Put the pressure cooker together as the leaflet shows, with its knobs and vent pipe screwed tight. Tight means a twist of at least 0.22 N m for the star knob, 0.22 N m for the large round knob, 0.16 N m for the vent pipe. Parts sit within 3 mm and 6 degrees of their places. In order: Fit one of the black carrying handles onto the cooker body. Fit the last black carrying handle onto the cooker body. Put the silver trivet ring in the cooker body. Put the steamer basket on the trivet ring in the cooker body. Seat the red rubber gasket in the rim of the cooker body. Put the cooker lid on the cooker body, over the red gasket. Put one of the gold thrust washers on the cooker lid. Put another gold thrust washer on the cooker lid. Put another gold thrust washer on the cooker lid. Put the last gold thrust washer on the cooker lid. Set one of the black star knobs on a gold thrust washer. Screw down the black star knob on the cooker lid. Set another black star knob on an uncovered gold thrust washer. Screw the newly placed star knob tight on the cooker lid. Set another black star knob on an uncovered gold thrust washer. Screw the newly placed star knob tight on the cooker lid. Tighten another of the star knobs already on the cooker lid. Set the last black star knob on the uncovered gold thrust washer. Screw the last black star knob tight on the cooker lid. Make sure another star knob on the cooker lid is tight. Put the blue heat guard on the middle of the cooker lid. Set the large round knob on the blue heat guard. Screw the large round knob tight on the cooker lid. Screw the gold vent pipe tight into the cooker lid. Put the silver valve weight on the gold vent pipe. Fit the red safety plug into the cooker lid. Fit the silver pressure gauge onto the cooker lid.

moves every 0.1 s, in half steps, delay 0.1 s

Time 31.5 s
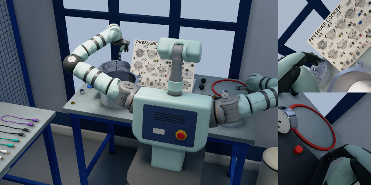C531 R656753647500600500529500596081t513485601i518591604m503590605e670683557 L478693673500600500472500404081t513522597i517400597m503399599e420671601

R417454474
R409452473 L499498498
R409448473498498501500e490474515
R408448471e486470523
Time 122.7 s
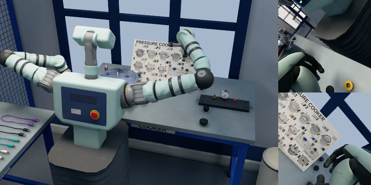C531 R563693658500600500529500596009t514524591i515555592m506536562e573673567 L401751662500600501415500553020t514483590i514438592m505464563e323682643

L488512489500512500500
hold
hold
L500514500
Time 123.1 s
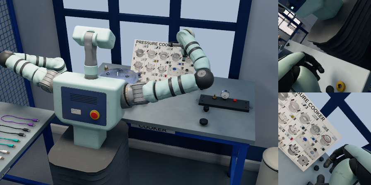C531 R563693658500600500529500596009t514524591i515555592m506536562e573673567 L399753660500600500420500560020t514483590i514438592m505464563e322684643

L501534502499498502500
L500546500
L500548500500500500500
L499538498
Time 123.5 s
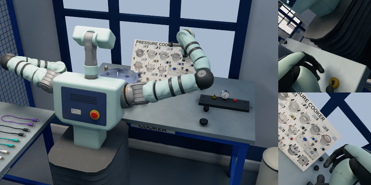C531 R563693658500600500529500596009t514524591i515555592m506536562e573673567 L399762660499600499419500559020t514483590i514438592m505464563e323689646

L499522498t500497500i500503499
L499510498t500495500i500505499
L499504498i500505500
L499500498i500505500
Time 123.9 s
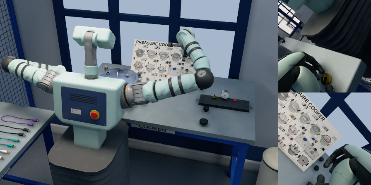C531 R563693657500600500529500596009t514524591i515555592m506536562e573673567 L399767660499600499419500559015t514480590i514441591m505464563e323693647

Lt500498500i500505500
Li500505500
Li500503500
Li500501499m500500499
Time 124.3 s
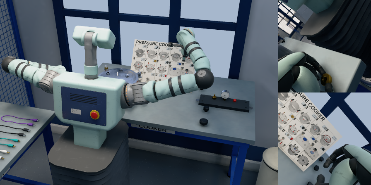C531 R563693658500600500529500596009t514524591i515555592m506536562e573673567 L399767660499600500419500559010t514478590i515446592m505464563e323693647

Lt500497498i500503498m500500498
L499496498t501495498i501505498m500500497
L499482498m500500497
L499466498t501495499i501507498m500500497
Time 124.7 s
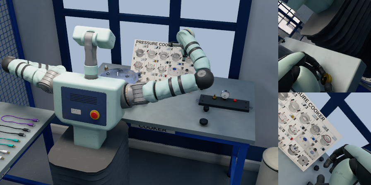C531 R563693658500600500529500596009t514524591i515555592m506536562e573673567 L399766660499600500419500559009t514477590i515447591m505464560e323693647

L503450497m500500497
L510438493t500494498
L522424491502500499500m500500497
L536414489
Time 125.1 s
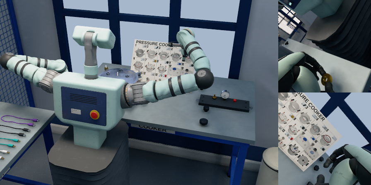C531 R563693657500600500529500596009t514524591i515555592m506536562e573673567 L401755660499600500419499559009t515477591i515447592m505464557e323687645

L542406487501500498500
L544404487m500500498
L546404486e517488528
L548406486501500498500e526494538
